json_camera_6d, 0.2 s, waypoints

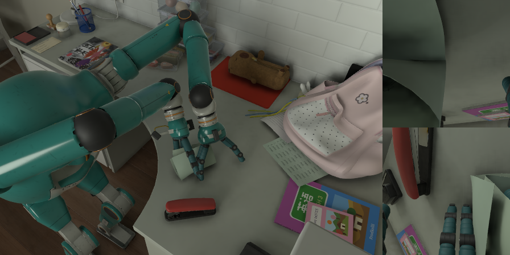R -7 114 939, 26 96 11, -27 -4 96, 126, tips 0 -76 146, 12 74 147, -12 74 147. L 94 123 987, 27 92 27, 91 -34 24, 126, tips 0 75 145, 12 -74 147, -12 -74 146. Camera 829, -1 -69 -73
{"right": {"position": [-0.007, 0.114, 0.939], "rotation": [-0.925, 0.285, -0.251, -0.273, -0.038, 0.961], "gripper": 0.126, "thumb": [0.000, -0.076, 0.146], "index": [0.012, 0.074, 0.147], "middle": [-0.012, 0.074, 0.147]}, "left": {"position": [0.094, 0.123, 0.987], "rotation": [-0.310, -0.183, 0.933, 0.910, -0.340, 0.236], "gripper": 0.126, "thumb": [0.000, 0.075, 0.145], "index": [0.012, -0.074, 0.147], "middle": [-0.012, -0.074, 0.146]}}

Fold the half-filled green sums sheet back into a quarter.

{"right": {"position": [-0.007, 0.117, 0.942], "rotation": [-0.925, 0.285, -0.250, -0.273, -0.040, 0.961], "gripper": 0.126, "thumb": [0.000, -0.076, 0.146], "index": [0.012, 0.074, 0.146], "middle": [-0.012, 0.074, 0.147]}, "left": {"position": [0.093, 0.124, 0.986], "rotation": [-0.329, -0.255, 0.909, 0.912, -0.335, 0.236], "gripper": 0.126, "thumb": [0.000, 0.075, 0.145], "index": [0.012, -0.074, 0.146], "middle": [-0.012, -0.074, 0.146]}}
